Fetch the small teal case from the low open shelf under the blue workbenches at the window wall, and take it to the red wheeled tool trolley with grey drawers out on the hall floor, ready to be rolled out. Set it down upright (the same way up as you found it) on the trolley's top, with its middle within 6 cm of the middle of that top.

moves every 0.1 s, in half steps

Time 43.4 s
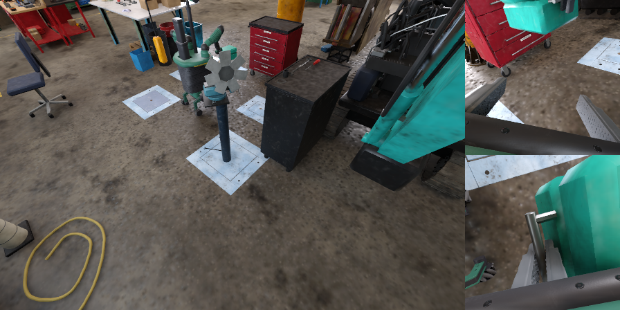C549 R446825999521596520573471562011e456708962 L372835999591540508491540409110e280737999

R504452502e491452505 L499462499e501466501
R503464500e491462508 L499472499e500478503
Re493482510
R501486501e491490505
Re490494504
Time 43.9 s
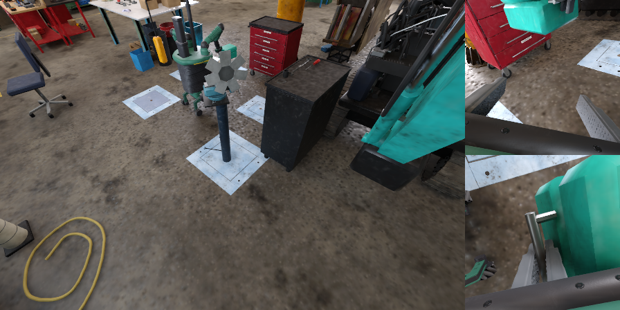C549 R446822999521596519573471562011e456703963 L372831999591540508491540409110e280732999

Re490492504
Re490492504
Re490492504
Re490492504 L500496497
Re490488504
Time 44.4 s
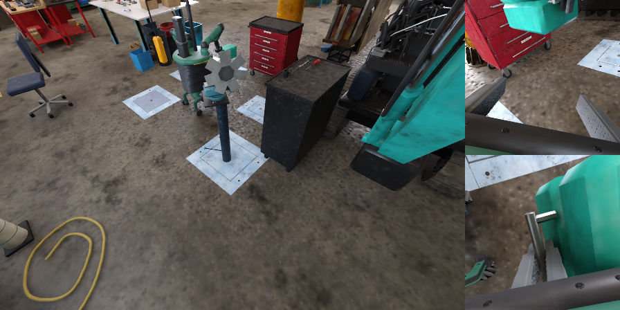C549 R446821999521596520573471562011e456703963 L373831999591540508491540409110e280732999

R509474495e492482497
R515456489e492468483
R525436483e493456469
R529424476e490446457
R537412472e487438447
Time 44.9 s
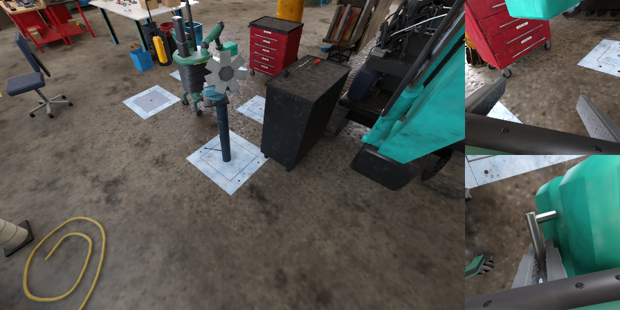C549 R450812999521596520572471562011e457695956 L373831999592539508491540409110e280732999

R539400469509502489500e484436438
R542394469e479436433
R542394466e474444434
R542396466e473450435
R544396468e467452438
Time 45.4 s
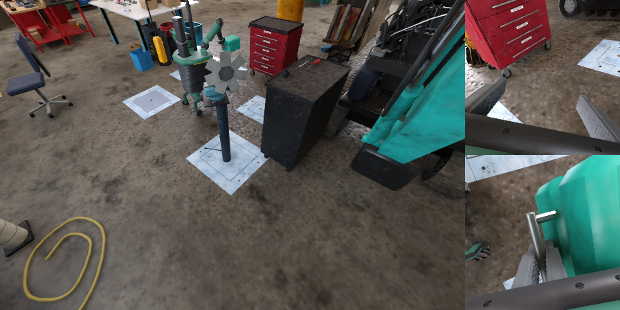C549 R461786999522595521572470562011e455682937 L373831999592539508491540409110e280732999

R544396468e463456442
R541396468509502489500e460462445
R541394468e460466447
R541394468e462470453
R542396469e465476459
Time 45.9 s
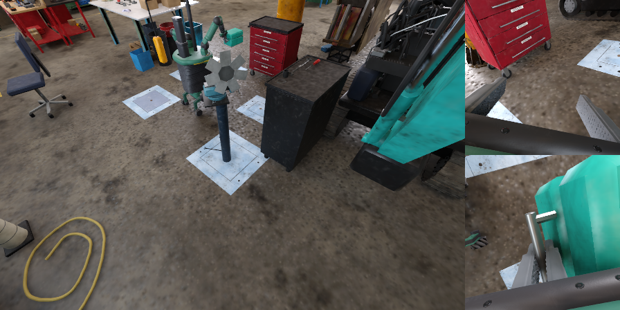C549 R471761999523595521572469562011e449674919 L373831999592539508491540409110e280732999

R542398469e466480466
R541400471509502489500e470484470
R538402470e474486478
R535408473e478488482
R532416476e484492488
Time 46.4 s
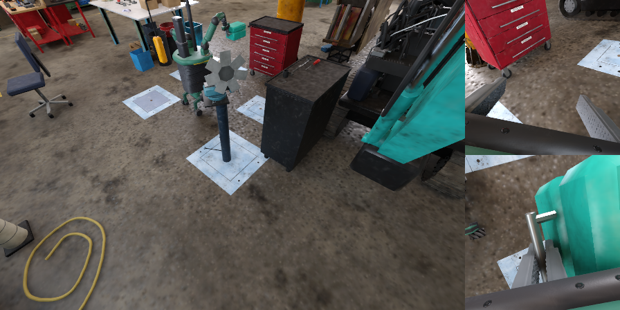C549 R479742999523595521572469562011e445671910 L373831999592539508491540409110e280732999

R531424480e486492494
R528430483e489492497
R523436484e492492497
R520444487512502489500e492494497
R513458491e494494500
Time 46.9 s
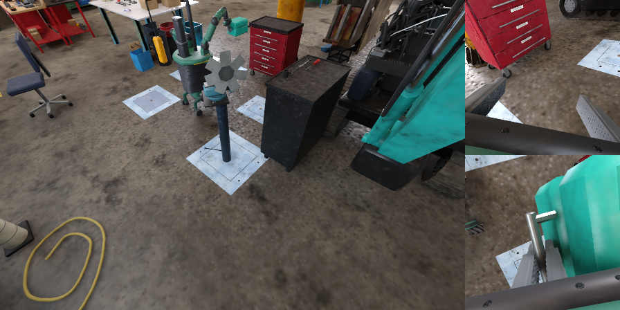C549 R486727995524595521573468561011e443671907 L373831999591540508491540409110e280732999

R507476496e494496503
R503486500e496496504
Re496496504
Re494496503
Re494494500
Re493496504
Re493496504
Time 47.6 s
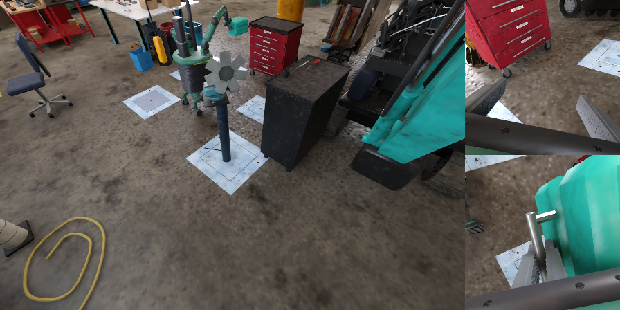C549 R486726995524595521573469561011e443671907 L373831999591540508491540409110e280732999

Re493494504 B504499500
Re493494504 B510498501
Re491494502 B516497502
Re493496504 B522497503
Re493494504 B529496503
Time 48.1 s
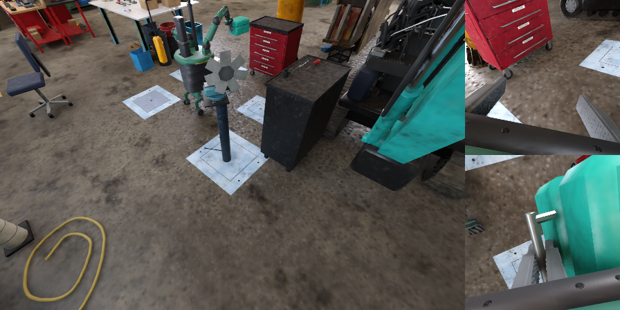C549 R490726998524595521573468561011e450671911 L377831999591539509491540409110e285732999

Re491494502 B535494504
Re491494502 B541493505
Re491494502 B546492505
Re491494502 B550492505
Re491494502 B555491506
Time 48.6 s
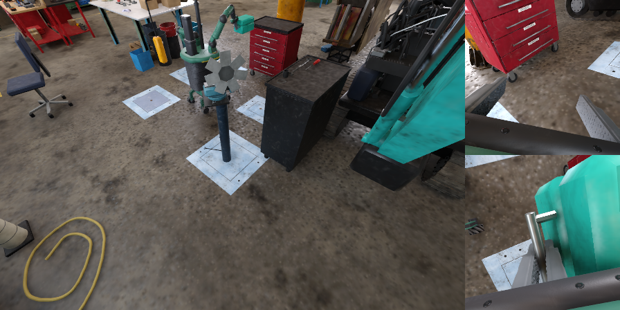C549 R511726999523595521572468562011e470671925 L396831999591540510493540409110e303732999

Re491494502 B559490507
Re491494502 B562490507
Re491494502 B565490507
Re491494502 B568489507
Re491494502 B570488508
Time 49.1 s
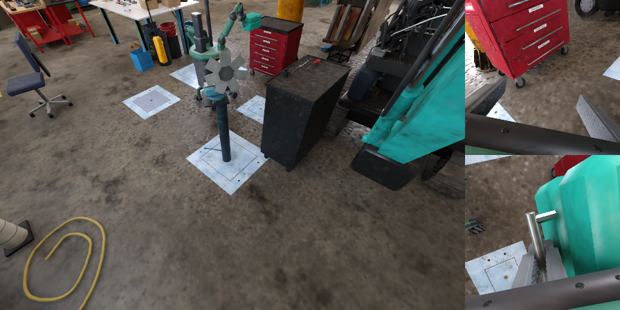C549 R539726999523595522570468564011e501671946 L423831999591540513495540409110e331732999

Re491494502 B571488508
Re491494502 B571489508
Re491494502 B571489508
Re491494502 B571488508
Re491494502 B570488507
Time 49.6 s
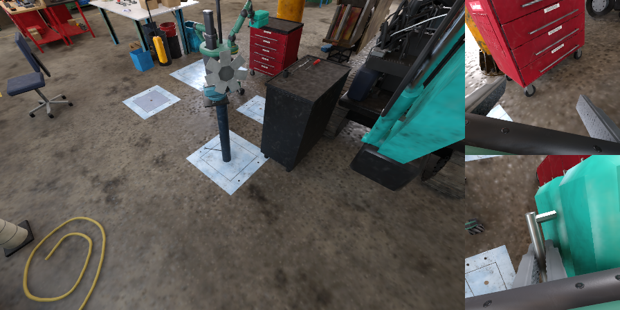C549 R570726999522595523568468566011e534671971 L452831999591540516498540409110e360732999

Re491494502 B568489507
Re491494502 B565490507
Re491494502 B562490507
Re491494502 B559490507
Re491494502 B555491506
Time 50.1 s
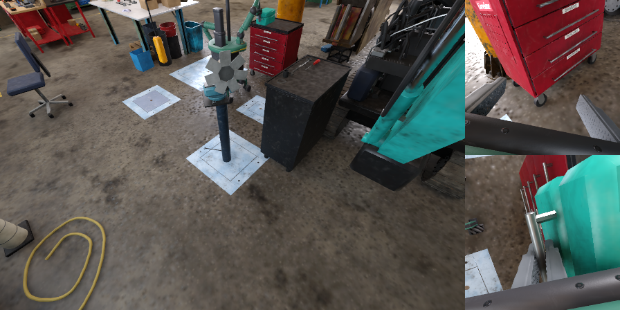C549 R597726999521595523566469568011e564671994 L479831999590540518501540409110e387732999

Re493494504 B550492505
Re493496504 B545493505
Re493494504 B540493505
Re491494502 B535494504
Re493496504 B529495503
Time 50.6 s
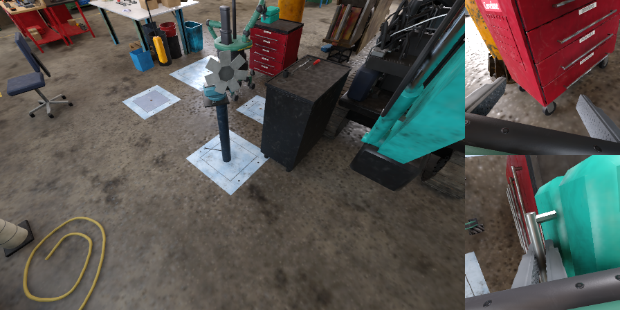C549 R616726999521595523565469569011e584671999 L496831999590540520502540409110e405732999

Re493496504 B523497503
Re493496504 B516497502
Re493494504 B510498501
Re493496504
Re493494504
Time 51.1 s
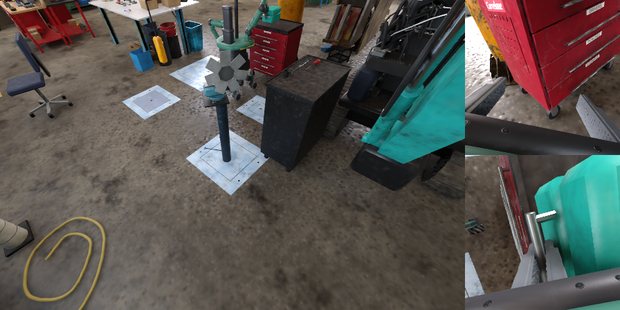C549 R622726999521595524564469570011e591671999 L502831999590540520503540409110e411732999

Re493496504
Re493496504
Re493496504
Re493496504
Re491494502
Re491494502
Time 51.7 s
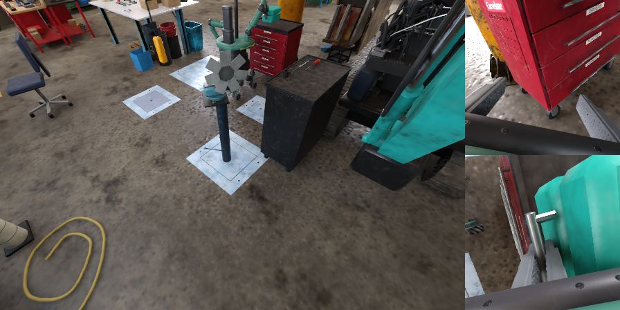C549 R621726999521595524564468570011e591671999 L502831999590540520503540409110e411732999

Re491494502
Re491494502
R497490494509500492500
hold
R499488499
R514490509
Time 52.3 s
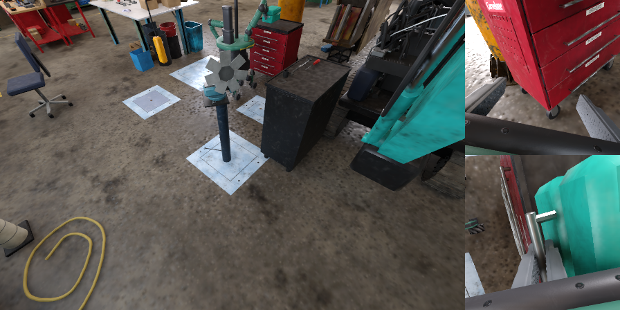C549 R621726999521595523564469570011e590671999 L502831999590540520503541409110e411732999

R533496518
R551502526
R561504531509502492500
R562502532
R562502532
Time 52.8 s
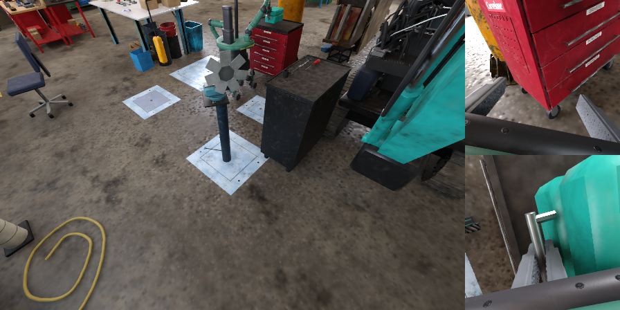C549 R634731999520596522565471570011e598676999 L502831999590540520503540409110e411732999

R557508529509500492500
R547518522507502493500
R531524515506502495500
R515526505504500496500
R503518500504500496500
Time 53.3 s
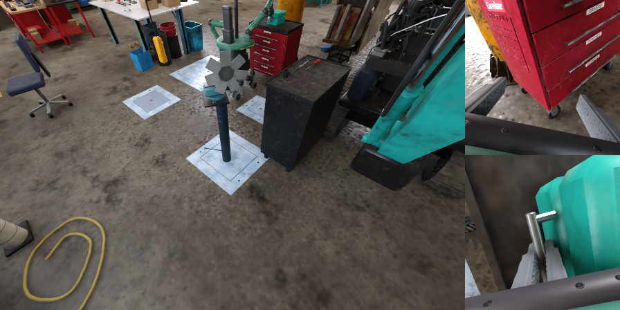C549 R643738999517597519566474570011e605683999 L502831999590540520503540409110e411732999

R500514497504500496500
R496516493
hold
R498516491496500504500
hold
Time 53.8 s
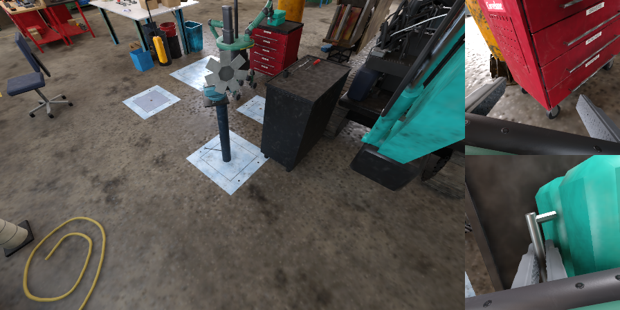C549 R643740999519596521566472570011e605683999 L501831999590539520503540409110e411732999

hold
R492504491488500511515
R488500487487500512505
R491496490
R495492491499500501494
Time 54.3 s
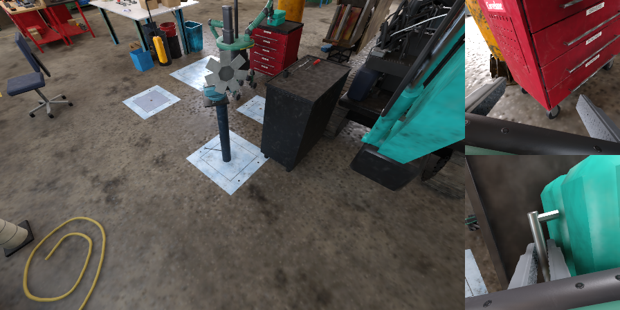C549 R642741999514598515567479571017e606685999 L502831999590540520503540409110e411732999

R493476490
R491456487501500499514
R482438478506500495500
R473432468509500492517
R462436456513500491500
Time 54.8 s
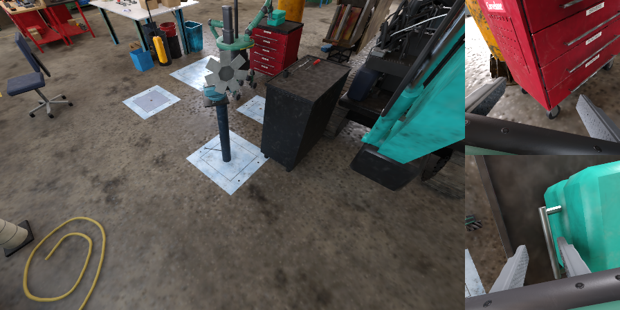C549 R638729999517597519566474570046e601679999 L501831999590539520503540409110e411732999

R454446447513500491515
R454456447510500491500
R457462453509500492508
R465468462507500493500e455480446
R473474468506500495500e466488458
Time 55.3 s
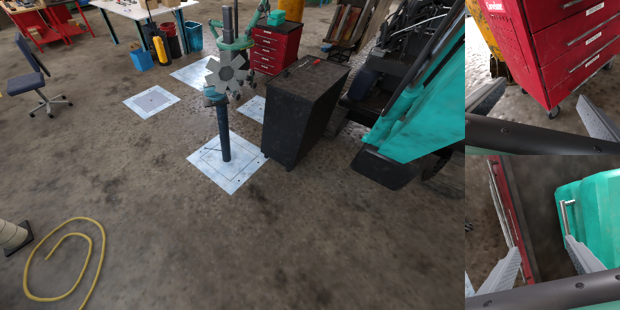C549 R626718999527592529563460567069e588670999 L501831999590539520503540409110e411732999

R484484480e483494475
hold
hold
hold
hold
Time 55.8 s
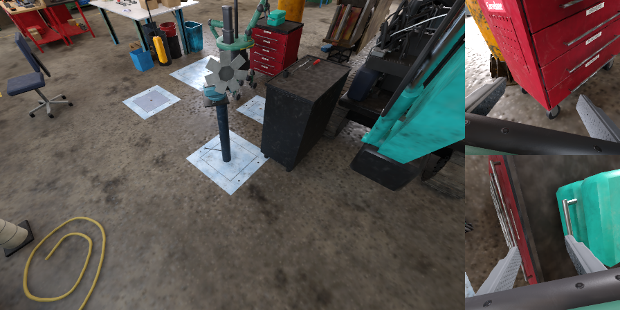C549 R625717999527592530563460566069e585669999 L501831999590539520503540409110e411732999

hold
hold
hold
hold
hold
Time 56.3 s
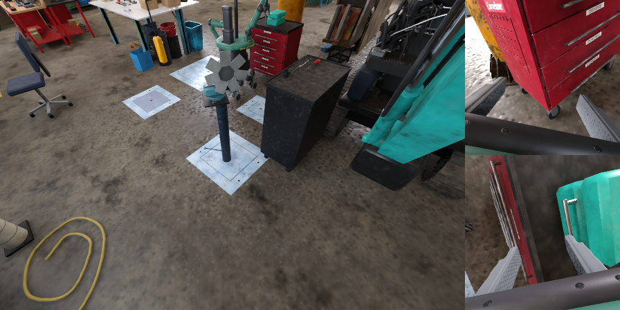C549 R625717999527592529563460567069e585669999 L501831999590539520503541409110e411732999

hold
hold
hold
hold
hold
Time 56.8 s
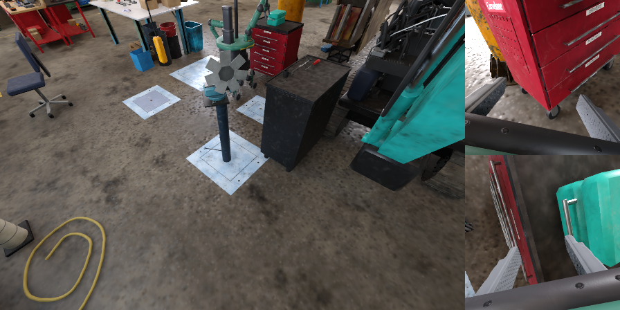C549 R625717999527592529563460567069e585669999 L501831999590539520503541409110e411732999

done
